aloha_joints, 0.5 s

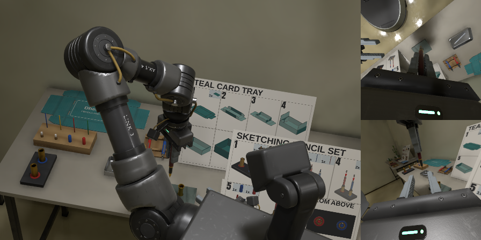R joints 45 2 -93 123 21 -42 -147, 322 235 925, 32 95 0, 95 -32 -1, 34. L joints -17 141 19 135 -49 29 -49, 366 363 977, 0 -1 -100, 52 85 -1, 13. Torso joints 609. Base. Camera -545 -5 1950, 71 28 -65, 43 -90 9
[-0.294, 2.457, 0.339, 2.356, -0.855, 0.499, -0.849, 0.12, 0.780, 0.033, -1.619, 2.139, 0.370, -0.733, -2.567, 0.31, 0.609, 0.000, 0.000, 0.000]

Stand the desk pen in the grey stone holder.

[-0.301, 2.459, 0.340, 2.354, -0.853, 0.494, -0.849, 0.09, 0.770, 0.058, -1.620, 2.175, 0.379, -0.738, -2.587, 0.31, 0.609, 0.000, 0.000, 0.000]
